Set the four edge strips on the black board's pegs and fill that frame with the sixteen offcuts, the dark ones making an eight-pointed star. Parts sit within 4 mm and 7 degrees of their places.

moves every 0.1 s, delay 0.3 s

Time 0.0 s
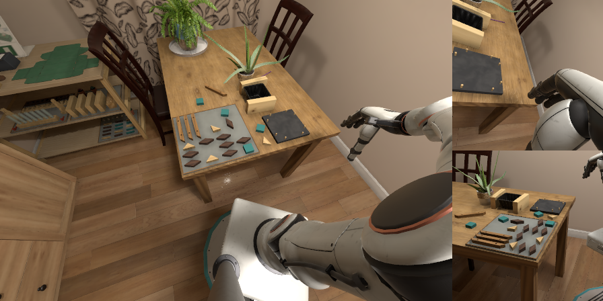C558 R622624341500600500527500596136t521485675i530648677m506649678r482650673l460647646e540527248

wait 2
Ri501500500m501500500r500485502l500497502
Ri503500500m502500500r501441491l502469509
Rm503500500r502418458l509424494
Ri502501500r503434425l510416453
Rr502473443l505453435
Rr501495474l502490452
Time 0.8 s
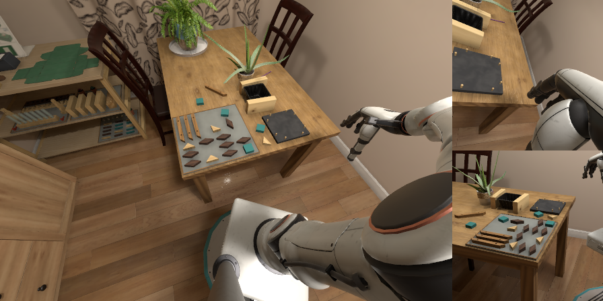C558 R622624341500600500527500596136t521485675i532648677m507649678r483603668l462622654e540527248

R500500500r501500496l500501485
Rr501500497l501500497
Rr500500497l500500497 B502501504
Rr500500497l501500497 B506502514
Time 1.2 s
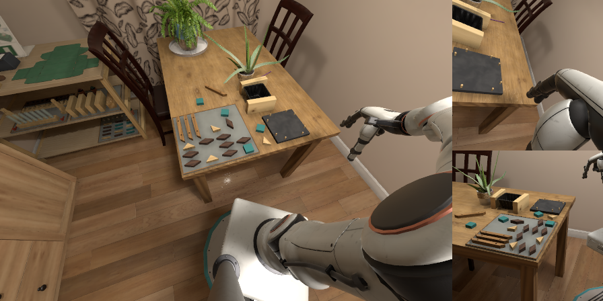C558 R622624341500600500527500596136t521484675i533648677m509649678r485556600l470555588e540527248

Rr500500497l500500498 B512504527
Rr500500497 B518506541
B523508552
Rr500501499 B526510561
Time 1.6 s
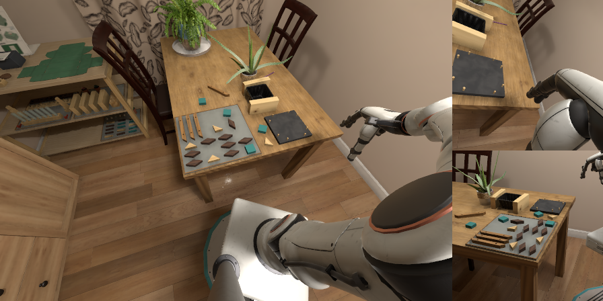C558 R622624341500600500527500596136t521484675i533648677m509649678r486556597l470555586e540527248

B529511568
B531511572
B532512575
B531512573
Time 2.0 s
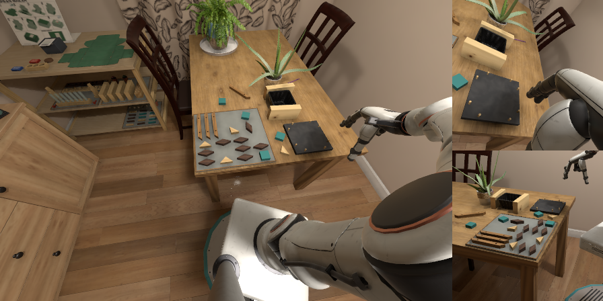C558 R622624341500600500527500596136t521484675i533648677m509649678r486557594l470555585e540527247

B529511568
B526510562
B522508552
B518506542
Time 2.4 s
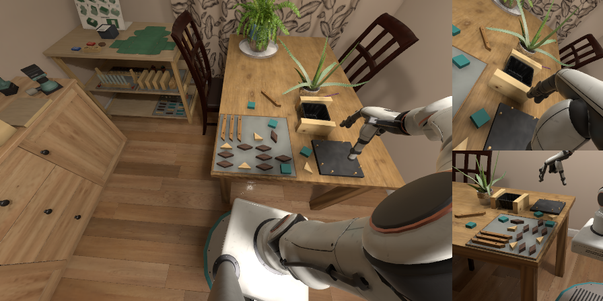C558 R622624341500600500527500596136t521484675i533648677m509649678r486557594l470555585e541527246

B513504529
B507502515
hold
hold
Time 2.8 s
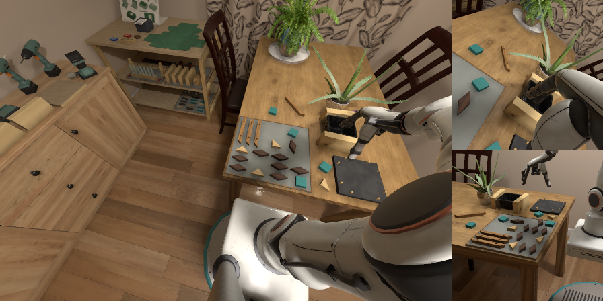C558 R622624341500600499527500596136t521484675i533648677m509649678r486557594l470555585e540527248

hold
hold
hold
R500502500
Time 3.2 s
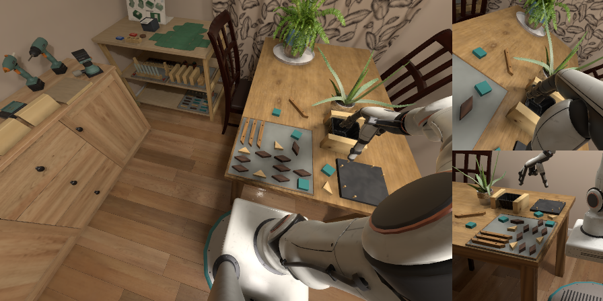C558 R622624341500600500527500596136t521484675i533648677m509649678r486557594l470555585e540527248

R500509500e500509500
R500518500e500518500
R500524499e500522500
R500525499e501521501
R500522500e500520500
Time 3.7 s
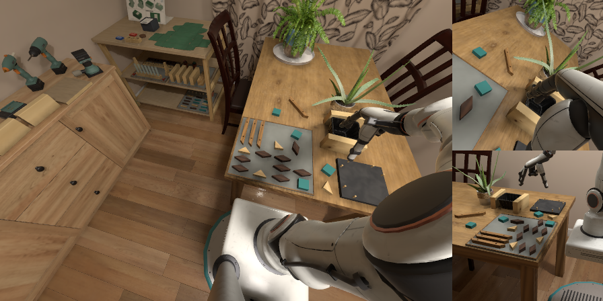C558 R622624341500600500527500596136t521484675i533648677m509649678r486557594l470555585e540527248

R500518500e499520499
R500511500e498519498
hold
hold
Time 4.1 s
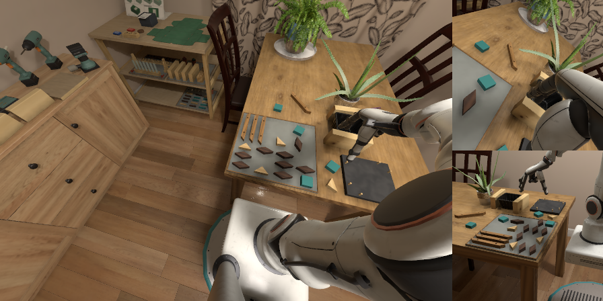C558 R622626341500600500527500596136t521484675i533648677m509649678r486557594l470555585e541528249

hold
hold
hold
R490500505500496500500t500504501i500495501m500496500
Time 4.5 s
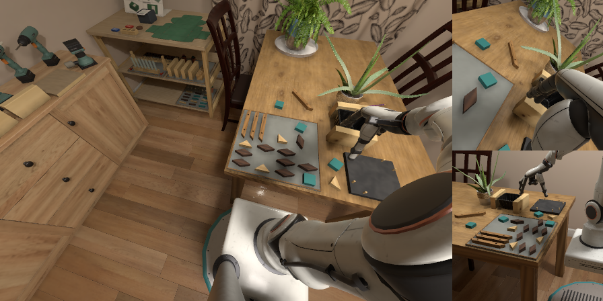C558 R622623341500600500527500596136t521484675i533648677m509649678r486557594l470555585e540527248

R480500512500491500500t500510502i500490501m500490500
R470500518500486500500t500511501i501490500m500488500
R464500521500483500500t500512500m500488500
R460501523500481500500t500510500i500493499m500488500
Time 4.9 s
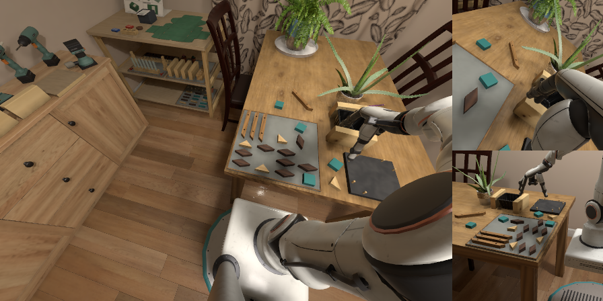C558 R622624341500600500527500596136t521484675i533647678m509649678r486557594l470555585e540527248

R458501524500481501500t500511500i500490500m500488500
R458500525501481501500t500511500i500489500m500488500
R458499526501481501500t500510500i500489500m500488500
R457499526501481502500t500510500i500489500m500488500
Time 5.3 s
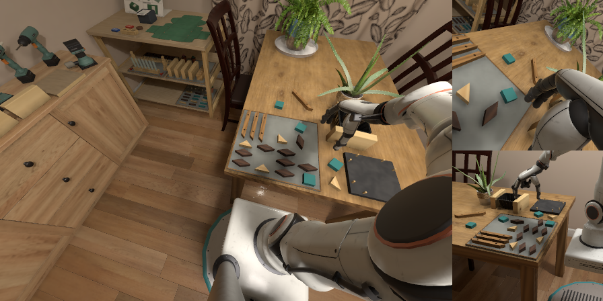C558 R606624351501600499501501600110t522501677i534633678m509632678r486557594l470555585e542527248

R456499526501480502500t500510500i500489500m500488500
R458499526501481502500t500509500i500488500m500488500
R459499525501481502500t500509500i500488500m500488500
R458500525501481502500t500509500i500487500m500488500
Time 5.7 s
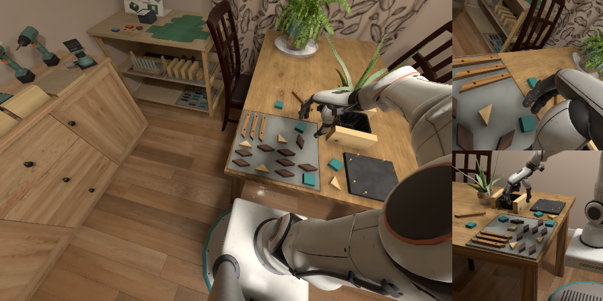C558 R587624362501600499473501596081t522515677i534618678m509615678r486557594l470555585e545527251

R459502524501481501500t500510500i500487500m500490500
R459505524501481501500t500510500i500494500m500495500
R460507524501481502500t500506500m500499500
R460510523501481502500t500506499i500495499m500495499r500500498l501500498
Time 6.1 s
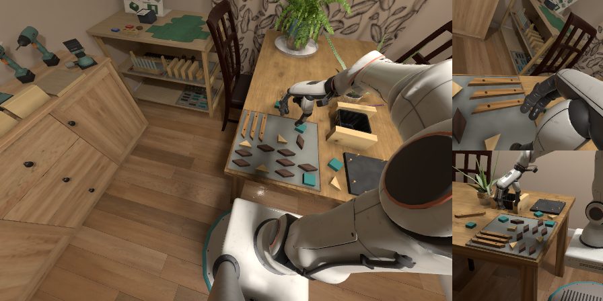C558 R569624373501600499446501584052t522527677i534601678m509599678r486557594l470555585e549527260

R462514521500481502500t500502500i500498500m500499500r500500499l501500500
R463519521500481501500t500503499i500498499m500499499
R466523522501481501500t501513497i499495498m500495498r500500498l500501498
R471530520501482502500t500502500i500501500m500501500r500500501l500501500
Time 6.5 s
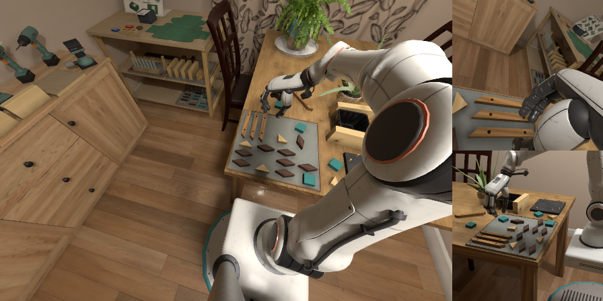C558 R552627384501600499424501565036t522536677i534594678m509593678r486557594l470555585e552529273

R478534516501483502500t500501500i500500501m500500501r499500500
R486532509501486501500t499495501i500503501m500503501r500500501l500499501
R493524503501489501500t499498501
R498513500i500501500
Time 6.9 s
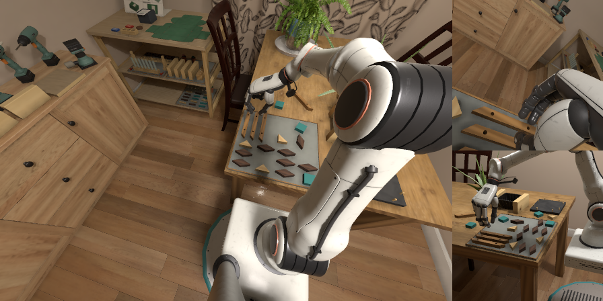C558 R537637393501600499409501541023t522545675i533589677m509589676r486557592l470556583e553535290

R501504499501499501500
hold
hold
hold
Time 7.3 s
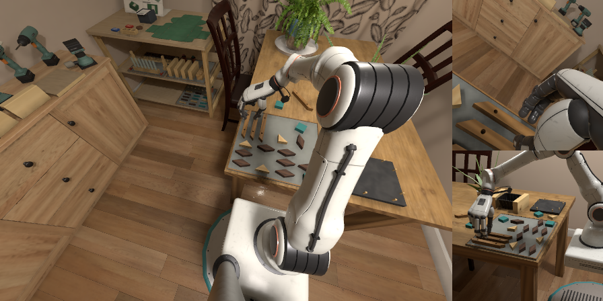C558 R532648396500600499403501525030t521540677i533592678m509592677r486557593l470555584e553541299

hold
hold
R500498499
hold
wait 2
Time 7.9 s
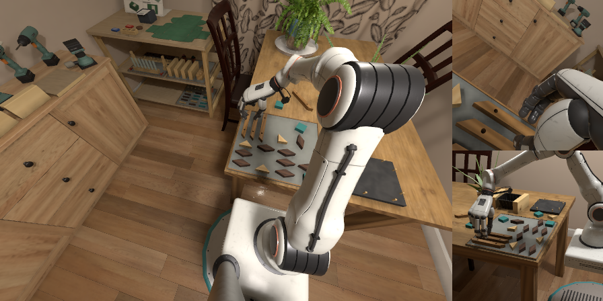C558 R533648396500600500403500525030t521541677i533592678m509592677r486557593l470555584e553541299

R496503498500501500500
R490508498
R489513498500501500500
R491516498
R495515498
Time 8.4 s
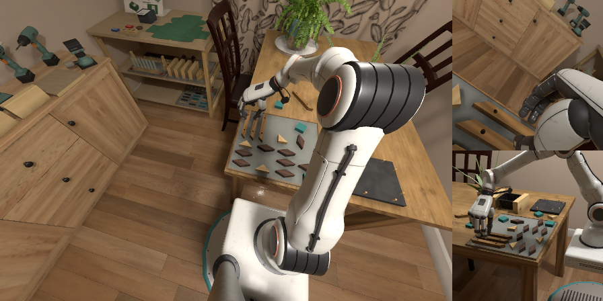C558 R532648396500600500403500526030t521541677i533592678m509592677r486557593l470555584e553540299

R499512499
R501508500
R500507499
R500504499
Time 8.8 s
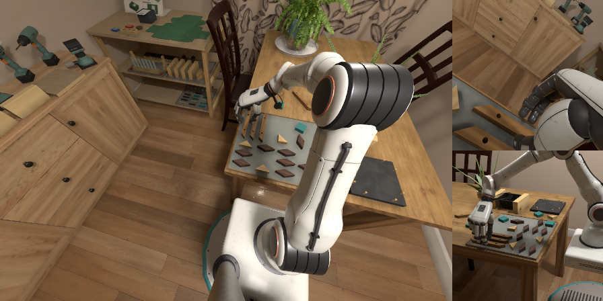C558 R528654395500600499404500527030t521541677i533592678m509592677r486557593l470555584e552542301

hold
Rt500503500i500499501m500498501
Rt500505500i500497501m500496501
Rt500505500i500496500m500495500
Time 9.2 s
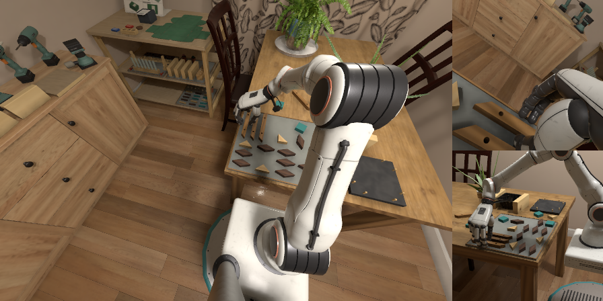C558 R528658395500600500404500527030t521541677i533591678m509592677r486557593l470555584e552543303

Rt500505500i500494500m500494500
Rt500505500i500493500m500494500
Rt500500499i500494500m500500499
Rt501509497i499496498m500496497r500500499l500501499
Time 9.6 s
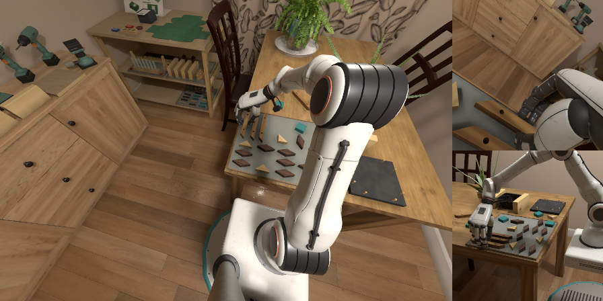C558 R528658395499600500404499527021t521545677i533589678m509588678r486557593l470555584e552543303

Rt502519494i499493497m500492496r500500496l501501497
R500498499t503527492i498490496m499489496l501501496
R500493499t503525492i498489496m499489496r500500496l501501496
R501486499i498488496m499488495r500500496l501501496
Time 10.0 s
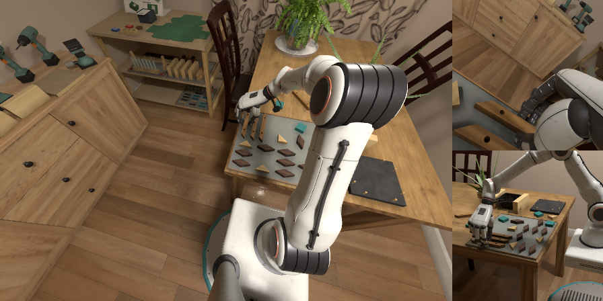C558 R528659395500600500404500527017t521546676i533585678m509585677r486557593l469556584e552543303

R501477499t502523492r499500496l501501497
R501473499r499501496l500501497
R501480499r500501496l500501497
hold
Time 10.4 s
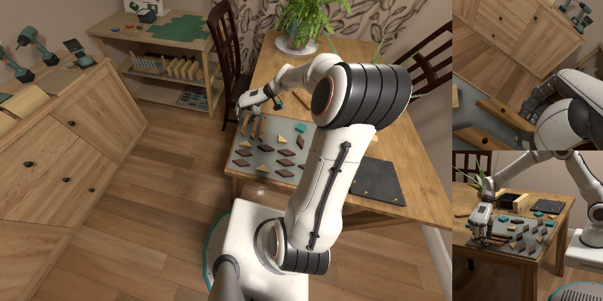C558 R528656395500600500404500527016t522549676i533585678m508585678r486557588l470557579e552542301

Rr500501497l500501497
R500499499
Rr499502498l500501498
hold
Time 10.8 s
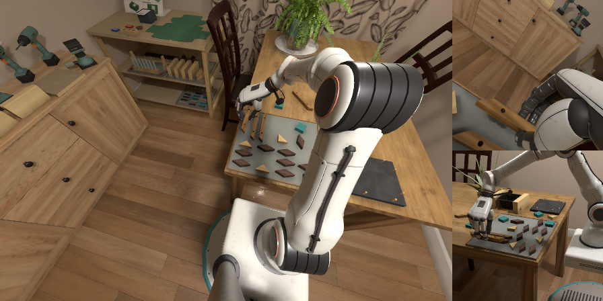C558 R528649395500600500404500527016t521548676i533585678m508585678r486558583l470558575e551540299

R501496498500502500500
R503490497500506500500r500502499
R508485495501511500500
R514483491501515500500
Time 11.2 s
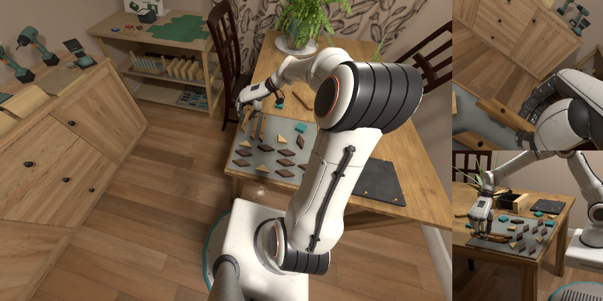C558 R528649395500600500404500527016t521548676i533585678m508585678r486560580l469560572e551540299

R519484487500517500500
R523487484500518500500
R524491483500519500500
R524493483500519499500
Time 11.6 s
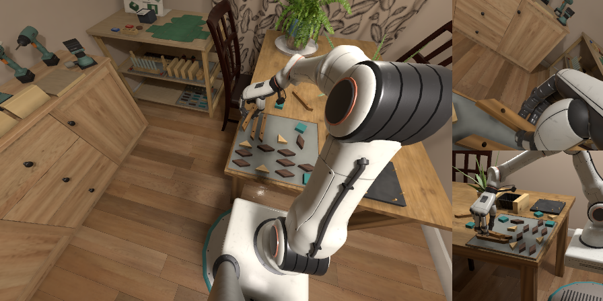C558 R532643393500600500410500544016t521548676i533585678m508585678r486561580l469560572e551536291

R524495483500518499500
R525497482500518499500
R525499482500519499500
R525499483500518499500
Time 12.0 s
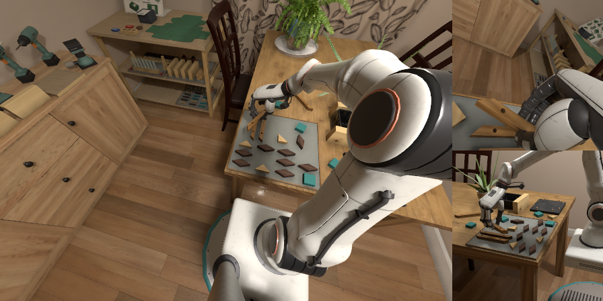C558 R542639386500600500427500568016t521548676i533585678m508585678r486561580l469560572e551531278

R525499484500518499500
R526498484499519499500
R525498483499519499500
R525498483500518499500
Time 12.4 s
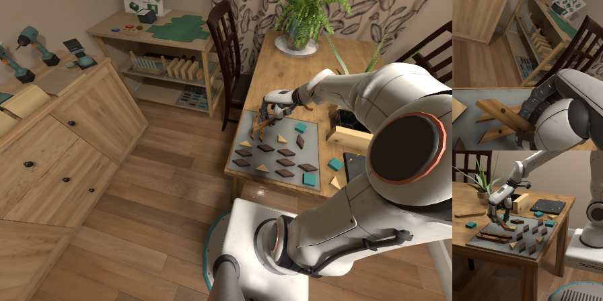C558 R552639379499600500446499584016t521548676i533585678m508585678r486561580l469560572e550528266

R525499483500518499500
R525499484499518499500
R526499484499519499500
R525499485500518498500
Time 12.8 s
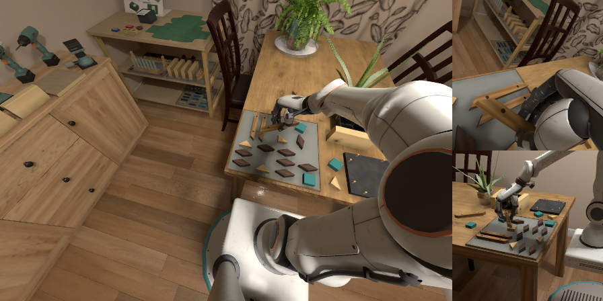C558 R563639372499600500472499596016t521548676i533585678m508585678r486561580l469560572e547527256

R526499485500518498500
R526499484499518499500
R526500483499519499500
R527500483499519498500
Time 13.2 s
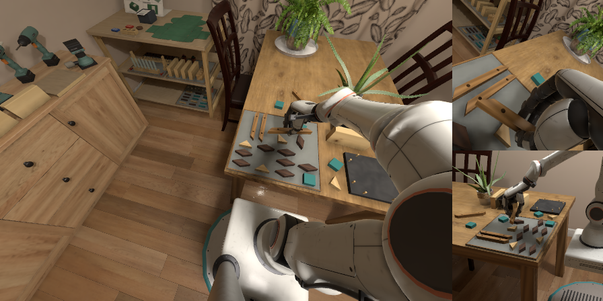C558 R575638365499600501503499600016t521548676i533585678m508585678r486561580l469560572e544527248

R527500484499518498500
R527499484499519499500
R526499484499519499500
R525499484499518498500
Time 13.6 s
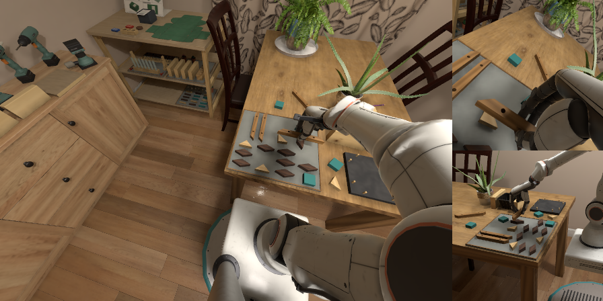C558 R586639358499600501532499595016t521548676i533585678m508585678r486561580l469560572e541528242

R526499485498518498500
R527499485499519499500
R526499484499519499500
R525500483499519498500
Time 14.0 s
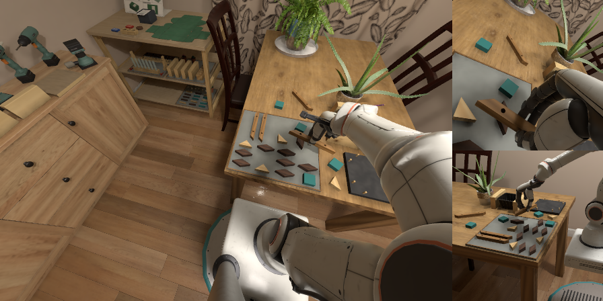C558 R597639351499600501557500582016t521548676i533585678m508585678r486561580l469560572e539528239

R525500484499518498500
R527499484498519498500
R527499484498519498500
R527499485499519498500
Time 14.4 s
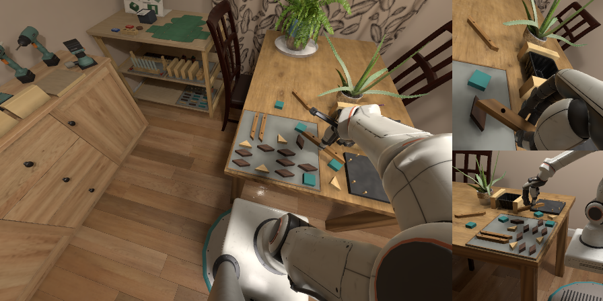C558 R608639344499600501578500563016t521548676i533585678m508585678r486561580l469560572e538528239

R526499484499519498500
R526499483499519498500
R525500485499519499500
R525502486498519499500
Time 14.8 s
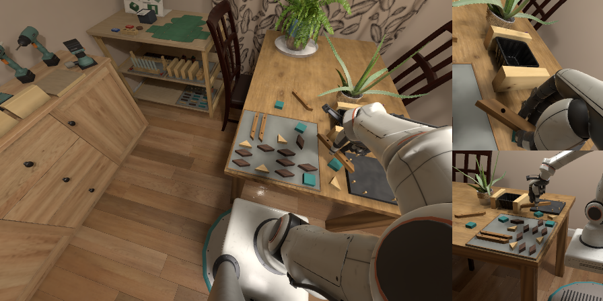C558 R619639337500600501593499538016t521548676i533585678m508585678r486561580l469560572e539528242

R525505485498519499500
R525507484499519498500
R524511484499519498500
R521514487498518499500
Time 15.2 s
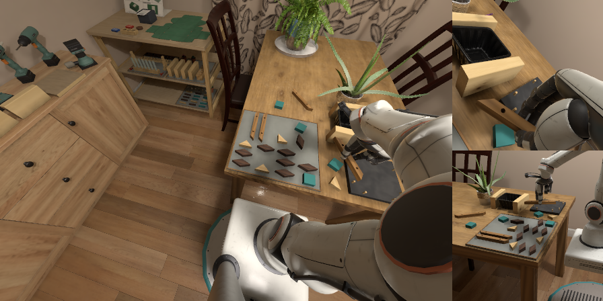C558 R630639330500600501599500510016t521548676i533585678m508585678r486561580l469560572e542527247

R516517491498515499500
R510516495499511499500
R504512498499507499500t501523492i498487495
R501505499
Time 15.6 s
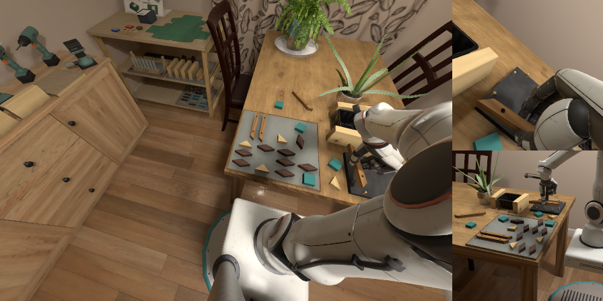C558 R638644324501600500599499486016t521548676i533585678m508585678r486561580l469560572e548527255

hold
hold
R500502502499501499500
R499505503
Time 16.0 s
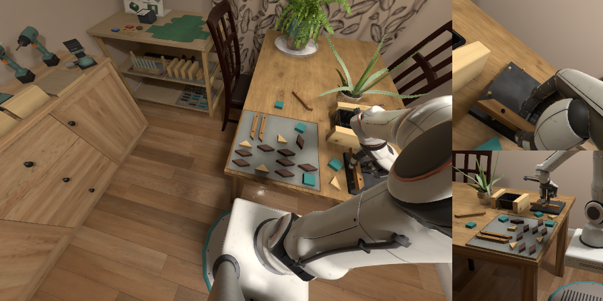C558 R641649323502600499597498475015t521548676i534585678m508585678r486561580l469560572e553527261

R499506502499501500500
R500504500
R500502500
R500502499
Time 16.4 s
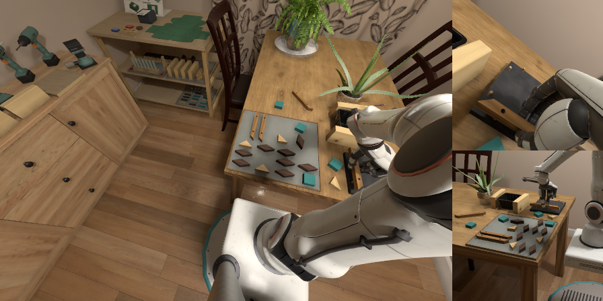C558 R641651324502600498596497474015t521548676i534585678m508585678r486561580l469560572e554528262

hold
R501500499
hold
R501500499
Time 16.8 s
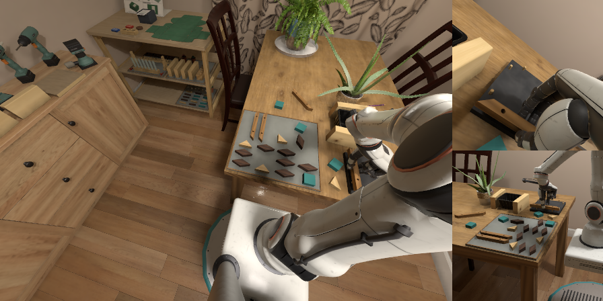C558 R641652324502600497596497473015t521548676i534585678m508585678r486561580l469560572e554528263

R501500500
R501500501
hold
R499500500
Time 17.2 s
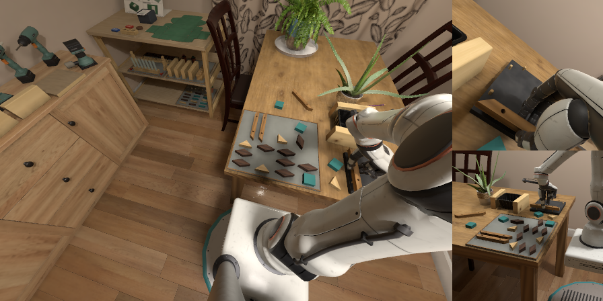C558 R641652324502600497596497474015t521548676i534585678m508585678r486561580l469560572e555528264

R498500500
R498500499
R499500499
R500501499
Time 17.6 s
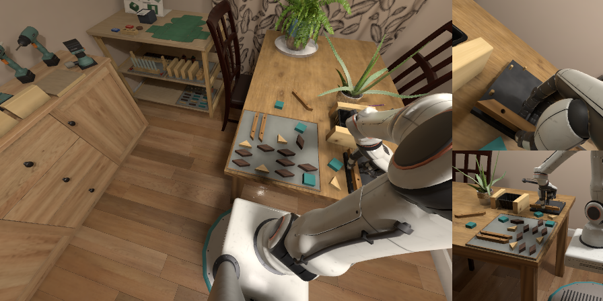C558 R641652324502600497596497473015t521548676i534585678m508585678r486561580l469560572e555528264

R500502499
hold
R500501500
hold
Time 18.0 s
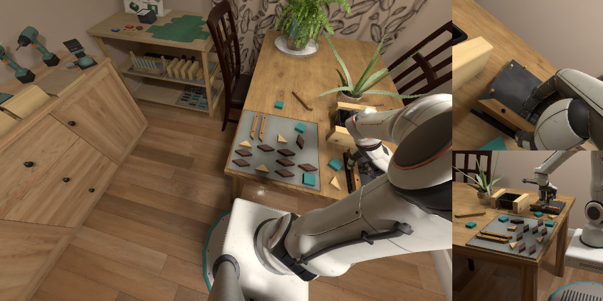C558 R641653324502600497596497473015t521548676i534585678m508585678r486561580l469560572e555528264

hold
hold
hold
hold
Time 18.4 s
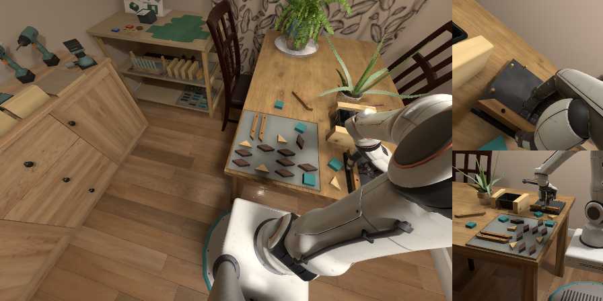C558 R641653324502600497596497473015t521548676i534585678m508585678r486561580l469560572e555528264

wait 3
R499503500
R499506501499500500500
R500506501
R500504501t502517495i498490497m500491496
Rt501506499i499497499m500497499
Rt500499500i500501500m500501500
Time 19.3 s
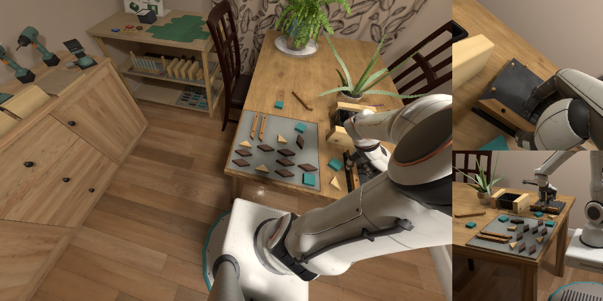C558 R641655324502600497596497473015t521548676i534585678m508585678r486561580l469560572e556528265

Rt500499500i500501500m500501500
Rt500499500i500502500m500502500
Rt500498500i500502500m500502500
Rt500494500i500506500m500505500r500499502l500499502
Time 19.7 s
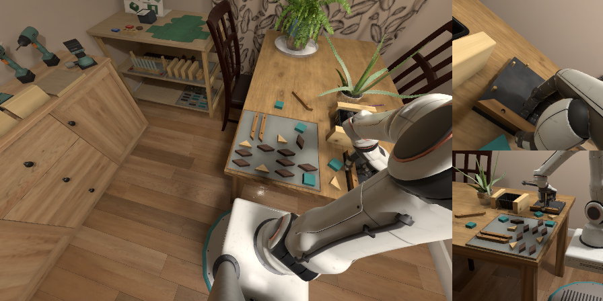C558 R641656324502600496596497473019t521546677i533587678m509587678r486561580l469560572e557529266

Rt501494500m500505500r500500505
Rr500499506l501497507
Rr500499504l501499504
Rr500496506l501498507
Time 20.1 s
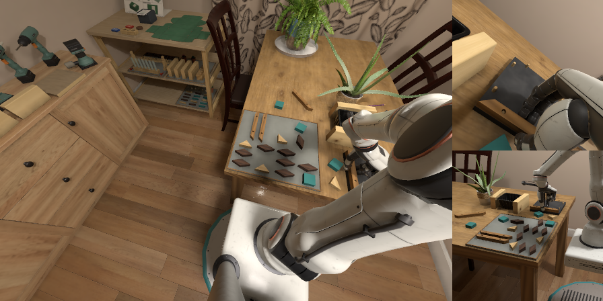C558 R641656324502600497596497473028t520542677i533591678m509591678r486560581l469559573e557529266

Rr500497505l501499506
Rr500498505l501498504
Rr500500503l500500502
Rr500500503l500500501
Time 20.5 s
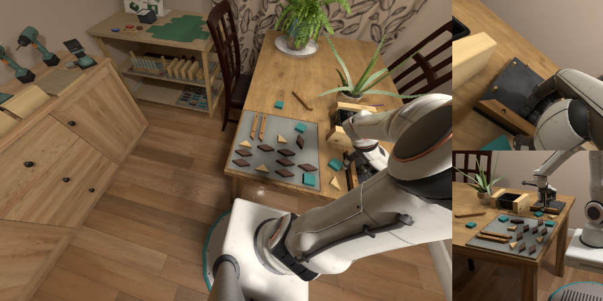C558 R641656324502600497596497473032t521540677i533593678m509593678r486557589l470556581e557529266

R500498499
R500488499
R497478500
R483475508
R468478518501500501500t500501500i500499500m500499500
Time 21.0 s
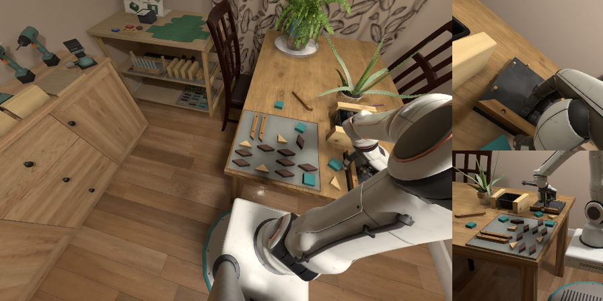C558 R641656324502600497596497473032t521540677i533593678m509593678r486557594l470555584e557528266

R457486523
R452494525501500502500
R450500526501500502500
R450502526502500502500
